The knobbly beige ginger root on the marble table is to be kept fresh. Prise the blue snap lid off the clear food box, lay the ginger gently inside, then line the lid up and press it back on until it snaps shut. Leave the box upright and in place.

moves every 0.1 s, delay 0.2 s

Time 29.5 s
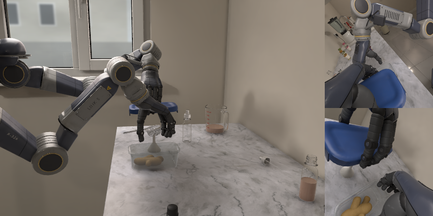C513 R490564449500600500581500559071t515504624i521590626m504590626r488590621l472592608e418568421 L480550481491599492487507599094t515506624i521397624m504398626r487398622l472395601e422540527

hold
R506496496 L499503491498500500500
R513493493 L499508482496500500500
R521489490 L500512474493499500500
R526486487 L500515468491499499500
R531483485 L500518463490499499500
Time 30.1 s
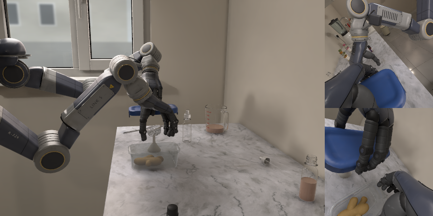C513 R493562448500600500580500559071t515504624i521590626m504590626r488590621l472592608e421566421 L480551477490599489487510599094t515506624i521397624m504398626r487398622l472395601e422543526

R532483484 L500519462490499500500
R528484485 L499518465491499500500e496518488
R523487488 L499517472493499500500
R517490492 L499514481495499499500
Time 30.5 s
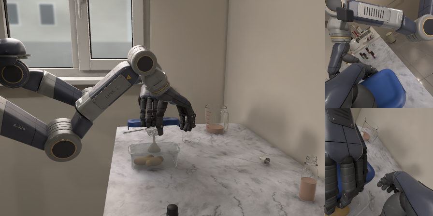C513 R506556442500600500580500559071t515504624i521590626m504590626r488590621l472592608e431556418 L481559461491596474485524596094t515506624i521397624m504398626r487398622l472395601e421552520

R511493495 L499510488496499499500
R504496497 L499504494
hold
hold
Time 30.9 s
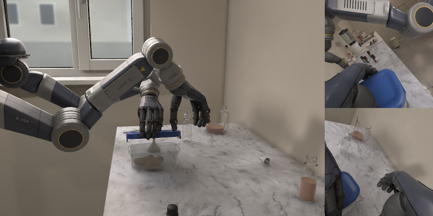C513 R515552438500600500580500559071t515504624i521590626m504590626r488590621l472592608e436549416 L481565452492594466484532593094t515506624i521397624m504398626r487398622l472395601e419558517

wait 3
R499500500 Li499516503r501508501
L498499499
hold
hold
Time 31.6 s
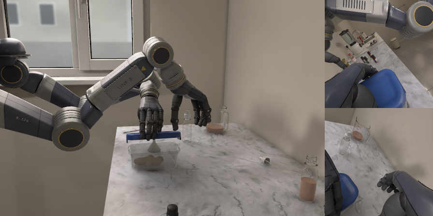C513 R515552438500600500580500559071t515504624i521590626m504590626r488590621l472592608e436549416 L481566452492594466484533593094t515506624i521397624m504398626r487398622l472395601e419559517

hold
L500506499500501500500
L500511499499502500500
L499512499
L499510499500500500500
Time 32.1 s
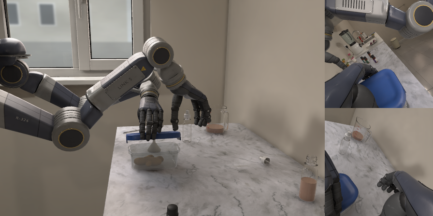C513 R515552438500600500580500559071t515504624i521590626m504590626r488590621l472592608e436549416 L481567451492594466485533593094t515506624i521397624m504398626r487398622l472395601e419559516

L499506496
R499499499 L500502493
L500500492
L500500493501500500500
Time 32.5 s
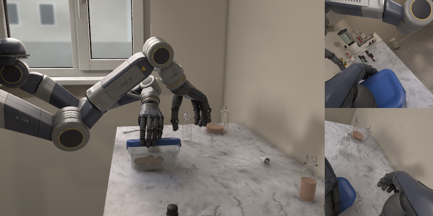C513 R515552438500600500580500559071t515504624i521590626m504590626r488590621l472592608e436549416 L481571451491593465486534593094t515506624i521397624m504399626r487398622l472395601e418561515

L499500495504500500500
L499501497507500501500
L499503497509500501500
L499503497510500501500
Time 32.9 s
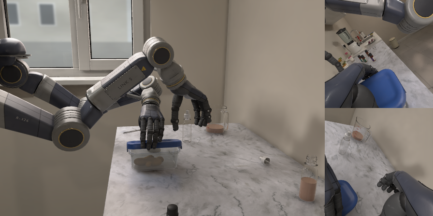C513 R515552438500600500580500559071t515504624i521590626m504590626r488590621l472592608e436549416 L482572448491594468485531594094t515507624i521397624m504399626r487399622l472395601e419560514

L499503497510500501500
L499503497510500501500
L499503499508500501500
L499503500506500501500
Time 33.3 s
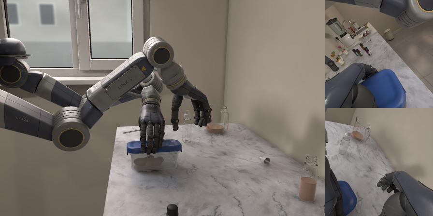C513 R515552438500600500580500559071t515504624i521590626m504590626r488590621l472592608e436549416 L482573448489598481485517597094t515507624i521397624m504399626r487398622l472395601e422556513

hold
hold
hold
Lt498469501m501513500
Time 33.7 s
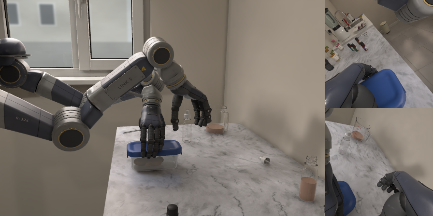C513 R515552438500600500580500559071t515504624i521590626m504590626r488590621l472592608e436549416 L482575448487599490485508599094t515506624i521397624m504399626r487398622l472395601e424553512

hold
L499502500
L499503499500500501500
L499505500
L499507500500500501500
L499507500
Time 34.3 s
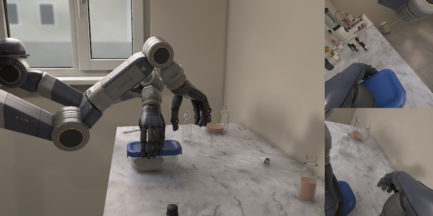C513 R515551438500600500580500559071t515504624i521590626m504590626r488590621l472592608e436549416 L482575448487599490485508599093t515506624i521397624m504399626r488399622l472395601e424553512

L499507500500500501500
hold
hold
L499503500
L498500500501500499500
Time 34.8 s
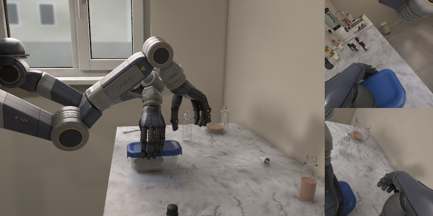C513 R515552438500600500580500559071t515504624i521590626m504590626r488590621l472592608e436549416 L482575448487599489485508598093t515506624i521397624m504399626r488398622l472395601e424554511

L498497500
L498495500
L499494500e502494502
L499494499
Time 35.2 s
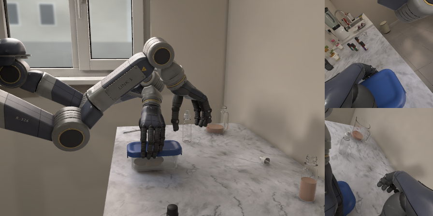C513 R515552438500600500580500559071t515504624i521590626m504590626r488590621l472592608e436549416 L482575448487599491485507599093t515506624i521397624m504399626r488398622l472395601e424554512

hold
L498497499
hold
hold
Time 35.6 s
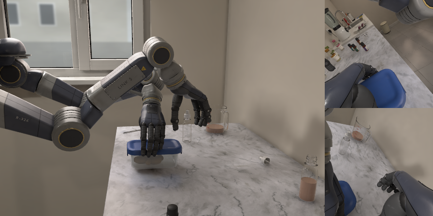C513 R515552438500600500580500559071t515504624i521590626m504590626r488590621l472592608e436549416 L482574448487599490485508599093t515506624i521397624m504399626r488398622l472395601e424552512

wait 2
L499501500
L499503500t499469502i500515503m501513501r500508502
L499504500
L499503499
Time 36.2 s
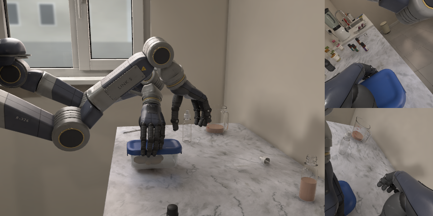C513 R515552438500600500580500559071t515504624i521590626m504590626r488590621l472592608e436549416 L482574448487599490485508599093t515506624i521397624m504399626r488398622l472395601e424552512

Lt500469502r500507501
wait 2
Lt500484503i500507502m500507501r500503501
Lt499500500i500501500m500500501r500500501
Lt500501500i500499500m500499500r500498500l500498499
L498500500t500502500i500499500m500497499r500497499l500497498
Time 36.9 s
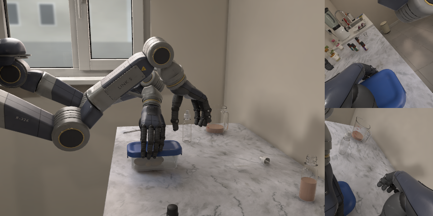C513 R515552438500600500580500559071t515504624i521590626m504590626r488590621l472592608e436549416 L482575448487599490485508598095t515508624i521397624m504398626r487398623l472395601e424553512

Lt500502500m500496499r500496498l500496497
Lt500506498i500493497m500492496r500492496l500492494
Lt500514493i500486493m500489494r500487493l499490492
Lt500515492i500488493r500491495l499492493
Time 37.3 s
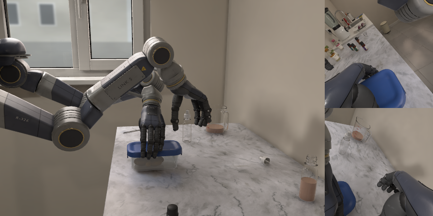C513 R515552438500600500580500559071t515504624i521590626m504590626r488590621l472592608e436549416 L482575448487599490485508599096t514512623i521394624m504394626r487394622l472391599e424553512

Lt501508495i500495497l500497498
Lt501500500i500501500m500498499l500502502
Lt501496501l500504504
hold
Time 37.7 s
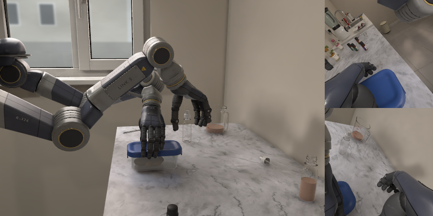C513 R515552438500600500580500559071t515504624i521590626m504590626r488590621l472592608e436549416 L482575448487599490485508599096t515526617i521382618m504385620r487384616l472382592e424553512

L499494500i500501500
L499485500
L499475499
L499469499
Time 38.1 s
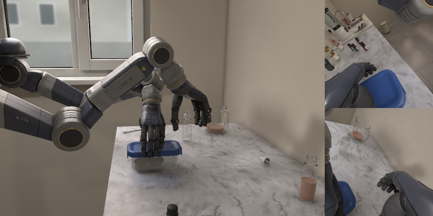C513 R515552438500600500580500559071t515504624i521590626m504590626r488590621l472592608e436549416 L482573448487599490485508598096t515522617i521384618m504384620r487384616l472386595e424553512

L499465499
L499462500
L499466500
L499474499e506483499
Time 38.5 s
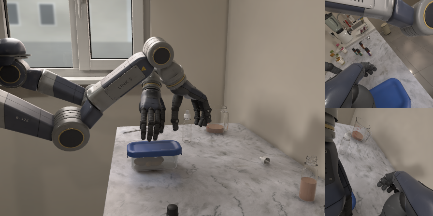C513 R515552438500600500580500559071t515504624i521590626m504590626r488590621l472592608e436549416 L482560448487599490485508599096t515522617i521385618m504384620r487384616l472386595e427547512

L499484499e503488501
hold
L498499500
hold
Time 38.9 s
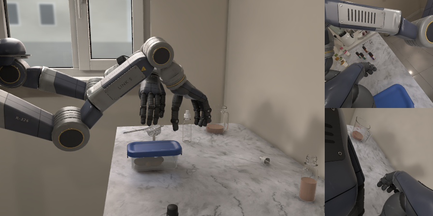C513 R515552438500600500580500559071t515504624i521590626m504590626r488590621l472592608e436549416 L482550448487599490485508599096t515522617i521385618m504384620r487384616l472386595e430540512

hold
hold
hold
hold
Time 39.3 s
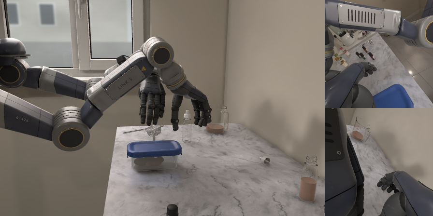C513 R515552438500600500580500559071t515504624i521590626m504590626r488590621l472592608e436549416 L482550448487599490485508599096t515522617i521385618m504384620r487384616l472386595e430540512

hold
hold
hold
